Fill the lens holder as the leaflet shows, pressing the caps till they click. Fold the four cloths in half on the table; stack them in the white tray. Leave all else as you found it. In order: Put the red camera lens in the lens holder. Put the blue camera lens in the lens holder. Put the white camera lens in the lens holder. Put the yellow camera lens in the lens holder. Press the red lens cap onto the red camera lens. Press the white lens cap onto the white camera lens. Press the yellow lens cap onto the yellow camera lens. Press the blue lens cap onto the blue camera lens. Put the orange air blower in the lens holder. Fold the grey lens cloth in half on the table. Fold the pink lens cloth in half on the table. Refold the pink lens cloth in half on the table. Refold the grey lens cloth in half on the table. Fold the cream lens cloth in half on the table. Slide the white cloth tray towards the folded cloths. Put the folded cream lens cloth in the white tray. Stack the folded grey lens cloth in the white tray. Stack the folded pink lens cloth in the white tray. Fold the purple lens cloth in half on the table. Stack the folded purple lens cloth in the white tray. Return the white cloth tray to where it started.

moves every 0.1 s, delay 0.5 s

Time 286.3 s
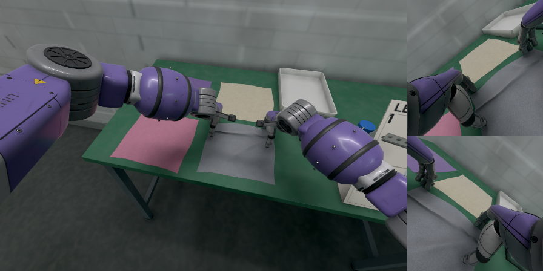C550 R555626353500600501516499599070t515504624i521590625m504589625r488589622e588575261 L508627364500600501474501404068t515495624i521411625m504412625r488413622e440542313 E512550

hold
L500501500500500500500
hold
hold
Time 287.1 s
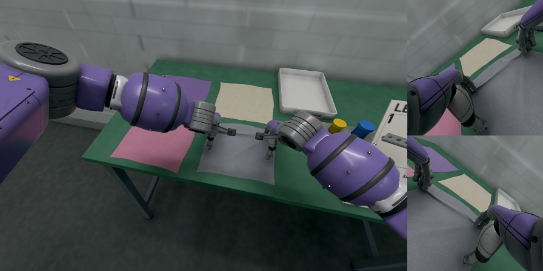C550 R553625343500600501518499598070t515504624i521590625m504590625r488590622e591577256 L506625353500600501476501403071t515496624i521410626m504410625r487410622e435541312 E512550

R500509499 L498509498
R500508500 L498508498
R500506500 L499506499
R500505500 L500505500
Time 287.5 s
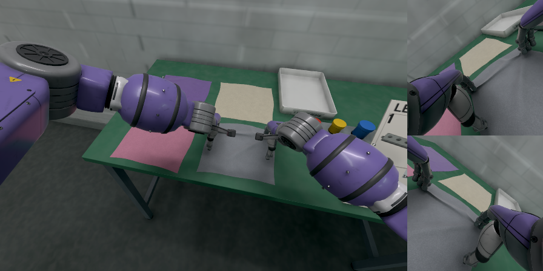C550 R553627343500600500518500598070t515504624i521590625m504590625r488590622e591577255 L506627353500600500476500403071t515496624i521410626m504410625r487410622e435542312 E512550

R500506500 L501505500
hold
L500504500
hold
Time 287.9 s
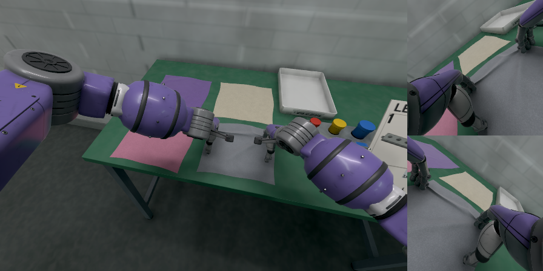C550 R553630343500600500518500598070t515504624i521590625m504590625r488590622e590578255 L505630352500600500476500403071t515496624i521410626m504410625r487410622e435544311 E512550

Lm501499501
Rt500504500i500497500m500497500r500498500 L500504499t500496501i500502500m501503501r500502500
Rt500507500i500495500m500495500r500496500 Lt500494501i500504500m501505501r500505500
Lt500494500i500504500
Ri500495500r500496500 Lt500496500i500504500r500505500
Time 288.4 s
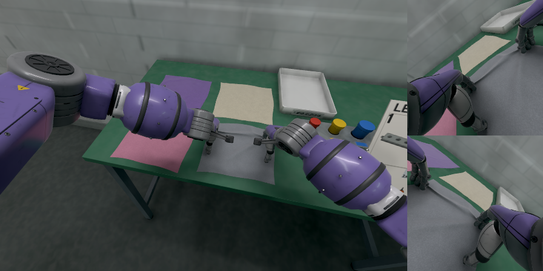C550 R554631344500600501518499598070t515504624i521589625m504589625r488590622e590578255 L505631352500600501476501403071t515497624i521411626m504411625r487410622e436545312 E512550

Rt501507500i500495500r500496500 Li500504500r500505500
Ri500495500m501495500r500495500 Lt500495500i500505500m500505500r500505500
Ri500495500m501500500r500495500 Li500505500m501500500r500505500
Rt500507500i500495500r500495500 Li500505500r500505500
Rr500495500 Li500505500r500505500
Rt500507501r500495500 Lt500494500i500505500r500505500
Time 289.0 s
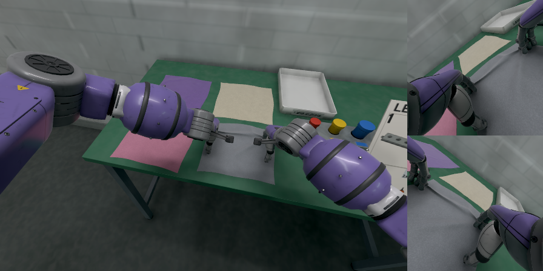C550 R553630344500600501518499598066t514506624i521585625m503588625r488585622e590578255 L505630352500600501476501403067t515496624i521416626m504412625r487416622e436545312 E512550

R500503500r500495500 L500504500i500505500r500505500
Rt501502500i500495500r500494500 L500503500i500506500r500505500
Rt501501500i500495500r500494500 Lt500494500r500506500
R501503500t501500500r499494500 L500503499t500494500i500506500r500506500
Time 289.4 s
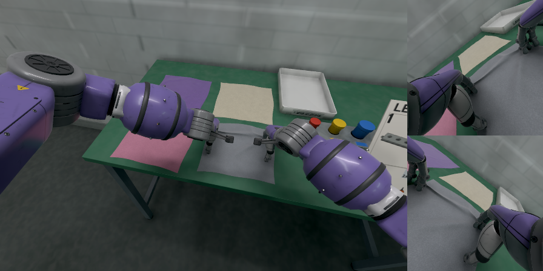C550 R553630344500600501518499598063t514507624i521584625m504588625r488579622e590579255 L505630352500600501476501403064t515495624i521421626m504410625r487423622e436545312 E512550

Ri500495500r499494500 Lt500494500i500507499m500499500r500506500
Ri500495500r500494500 Lt500494500i500507499r500506500
Ri500495500r500494500 Lt501494500i500507499r500506500
Ri500495500r500494500 Li500505500r500506500
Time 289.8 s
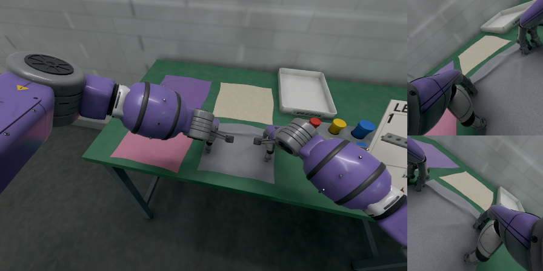C550 R553630344500600501518499598062t514508624i521581625m504588625r488572622e590578255 L505630352501600501476501403059t515491624i521423626m504411625r488429622e436545312 E512550

Ri500495500r500494500 Lt501494500i500504500r500506500
Ri500494500r500494499 Li500504500r500506500
R500503499r500494499 Lt501494500i500505500r500506500
Ri500499499r500497500 Lt501494500i500505500r500506500
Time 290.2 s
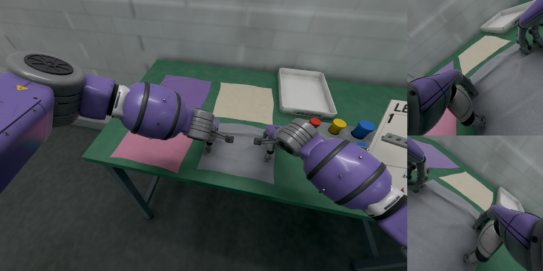C550 R554630344500600501518499598061t515507624i521579626m504588625r487564622e590578255 L505630352500600501476501403052t514488624i521431625m504410625r488438622e435545312 E512550

Rt501519499i500489498m500495500r500520500 Lt500494500i500506500r500506500
Rt502537493i499480495m500489499r500521500 Lt500494500i500507500r500506499
Rt504550485i499473493m500485498r500516500 Lt500494500i500503499r500506499
Rt505545483i499477492m500483497r501500500 Lt500495500
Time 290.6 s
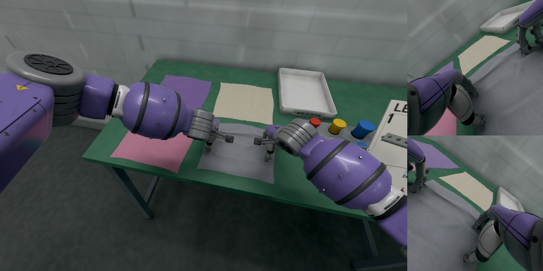C550 R554630344500600501518499598061t515507624i521578626m504588625r487557621e590578255 L505630352501600501476501403049t515485624i521432626m504411625r487444622e435545312 E512550

Rt503525488i500482494m500484497r500491500 Lt500495500r500502500
Rt502514494i500484495m500487498r500489500 Lt500495500
Rt502513495i500482494m500491499r500490500 Lt500495500
Rt503516492i499480492m500493499r500492500 Lt500494500i500499500
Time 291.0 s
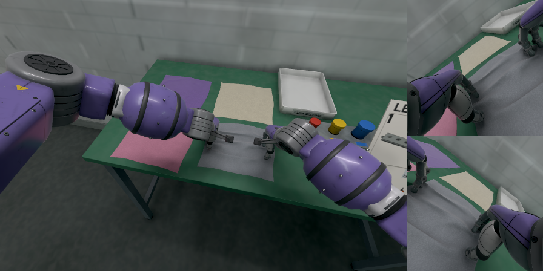C550 R554631343500600500518499598016t516538620i520559621m505579624r487575622e590578255 L505630352501600501476501403041t515478625i521434627m504410625r487451621e435545312 E512550

Rt504518490i499477490m500493499r500492500 Lt500494500
Rt505519489i500476489m500494499r500494500 Lt500497499r500497501
Rt505520489i499475489m500495500r500495500 Lt502481495i500509498m500506500r500476500
Rt505521487i499475488m500495499r500496500 Lt504465486i499519494m500511499
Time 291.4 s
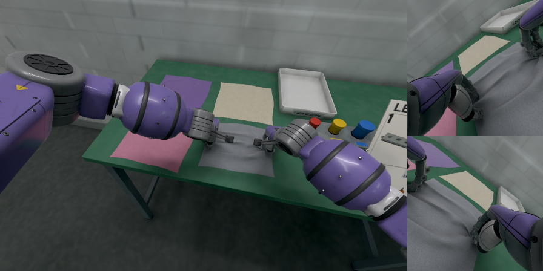C550 R553631343500600501518499598000t516550616i520555623m504562621r487565622e590579255 L505630352501600500476501403036t515475625i521436625m504410625r487453621e435544312 E512550

Rt505523487i498474488m500495499r500496500 Lt506455477i499525490m500515498
Rt506524486i497474487m500494498r500496500 Lt504470482m500515498r500495500
Ri498474487 Lt505471482i500521490m500511498r500501500
Rt501487506i500499500m500505503 Lt506471483i500522490m500507499r500504500
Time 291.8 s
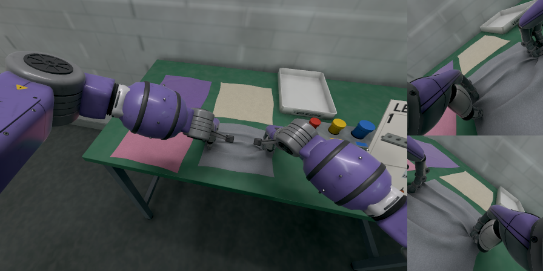C550 R554631344500600501518499598000t515550617i521553624m504556621r487556622e590578255 L505630352500600500476500403034t515473624i521437625m504411625r487448622e435544312 E512550

Rt502492506i500496499m500501503r500495499 Lt507474484i500524489m500504499r500504500
Ri500496499 Lt507474485i500525489m500503500r500504500
Rm500497501 Lt507473484i500526489m500503500r500503500
Rt502502501i499496499m500496500 Li499527488m500503500r500503500
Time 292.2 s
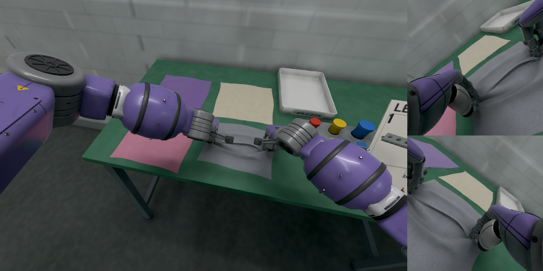C550 R554630344500600501518499598000t513551618i521551625m504555622r487552622e590578255 L505631352500600501476501403002t513452618i520443624m504426623r487430622e435545311 E512550

Rt502503501m500495500 Lt508475485i497527488m500503500r500503500
Rm500495500 Li497528487m500503499r500503500
Rt502504500m500495500 Lt509476485m500504499
Rm500494500 Lt509475484i497529486m500504499r500502500
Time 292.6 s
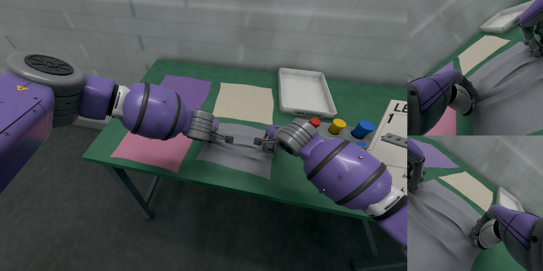C550 R554630344500600501518499598000t513543624i522550625m504556625r487547621e590578255 L505631352500600501476501403000t513448618i522443625m504430623r487435622e435545311 E512550

Rt503507499i499496499m500497499 Lm500504499r500502500
Rt505524490i498486494m501493496 Lt509474483i497529485r500502500
Rt507540479i497476488m501489493 Li497530485m500505499r500502500
Rt509545471i497470484m501486492
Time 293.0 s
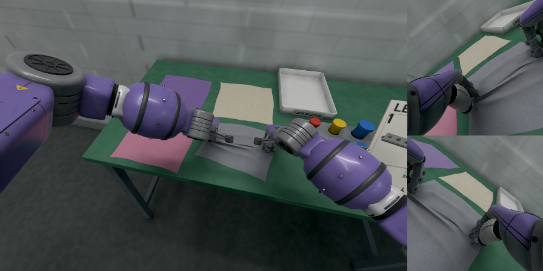C550 R554630344500600501518499598000t513544625i521552626m504552626r487547621e590578255 L505630352501600501476501403000t511446618i522444626m504432623r487439622e435545312 E512550

Rt509542473
Ri496473485 Lt512476484r500501500
Rt508539474m500486492 Lm501508497
Lt512478486i498519489
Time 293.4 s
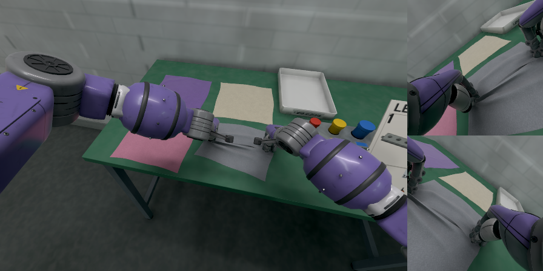C550 R554630344500600501518499598000t512549624i520552626m503551625r487547621e590578255 L505630352501600501476501403000t510445618i522445626m504432623r487441622e435545311 E512550

Li498519489r500501500
hold
Li498520489m500510497
hold
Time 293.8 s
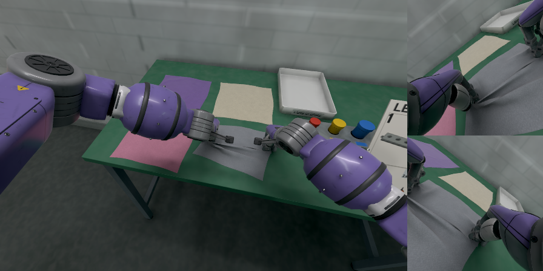C550 R554630344500600501518499598000t514552623i522549625m506552625r487547621e590578255 L505631352500600501476501403000t508440615i521455623m504430624r487442622e435545312 E512550

hold
Lt512479485r500501500
Li498520488
hold
hold
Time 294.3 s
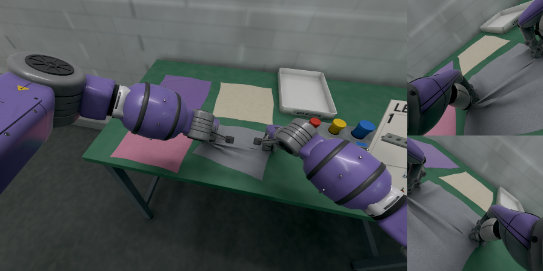C550 R553630344500600501518499598000t513553623i522549625m504552625r487547621e590578255 L506631352500600501476501403000t508439616i521456623m505429624r487443622e436545311 E512550

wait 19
R500501499t507533479i496479489m501489494r500502501
R500498499t504509494i498496497m500503498r499513502
R500496499500499500500t502478502i500516501m500520502r499522501
R500494499t502470502i499524500m500522500r499525501 Li498514491
R499494499t503471503i500524501r501514499
R499494500t501479501i499515500r501509499
R499497500500499500500 Li499511493
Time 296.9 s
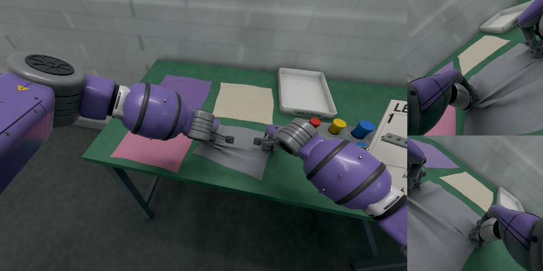C550 R553630343500600501518499598000t513553623i522549625m504552625r487548622e590578255 L506631352500600501476501403000t508439616i520458622m505429624r487444622e436545311 E512550

Lt512480487
R500501500500500500500
hold
Lt512480486
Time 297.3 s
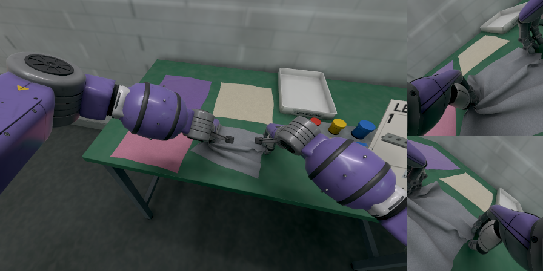C550 R553628343500600501517499599032t515526624i522573626m504574625r487572622e591578255 L505631352500600501476501403000t508438615i520464619m505429624r487444622e435545311 E512550

Rt500496501i500504501m500502500r500499500
Rt500487501i501514501m500510501r501486494
Rt500477500i502522500m501521501r502470477
Rt500474498i502522499m502526500r502468458
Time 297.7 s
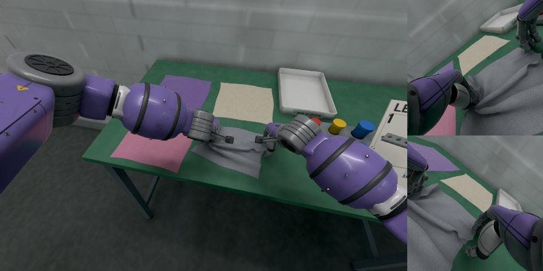C550 R553627343500600501516499599041t515519624i521575626m504575625r487576622e591578255 L505631352500600501476501403000t508437615i520463620m505429624r487444622e435545311 E512550

Rt500480498m502521499r500480455
Ri501509498r500493472
Rr501499486
Rr501500494
R499500500t500507502i500497501m500498500
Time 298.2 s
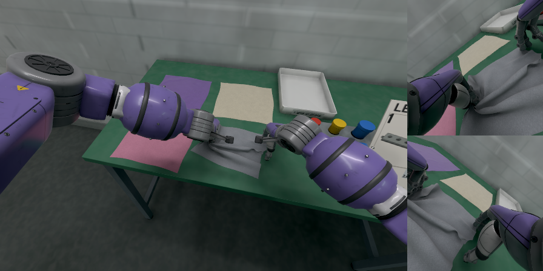C550 R553627343500600501517499599082t515498625i523597626m505594627r489547599e591578255 L505631352500600501476501403000t508437615i520463620m505429624r487444622e435545311 E512550

R495501496500497500500t500513502i500491501m500492500
R492502493500495500500t500515501i500488501m500488500e505498497
R494502494500496500500t500511500i500489500m500488500
Rt500509500i500490500m500488500
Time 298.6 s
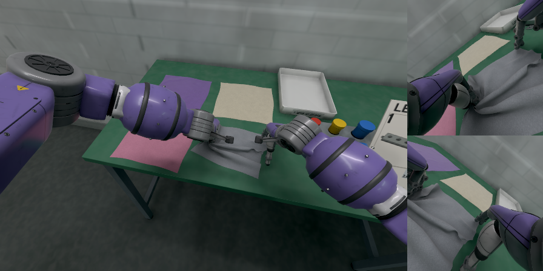C550 R553627343500600501516499599096t515487623i523605624m506606625r490540568e591578255 L505631352500600501476501403000t508437615i520463620m505429624r487444622e435545311 E512550

Rt500510500i500490500m500488500
Rt500506500i500491500m500494500
Rt500504500i500497500m500495500
Rt500499500i500501500m500499500
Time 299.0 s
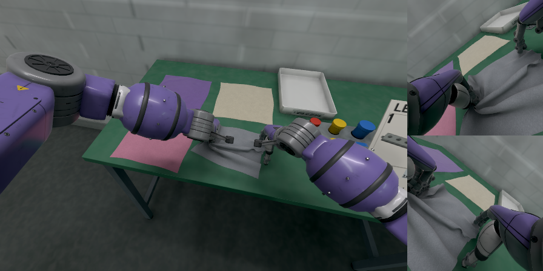C550 R551627341500600501512499599076t515503625i523593626m506594625r490540567e592577254 L505631352500600501476501403000t508437615i520463620m505429624r487444622e435545312 E512550

Rt501510499i500496500m500494499r500500498
Rt500500499i500498500m500498500r500500499
Rt500508499i500496499m500495499
R496500500t499497500i500500499m500501500r500500501
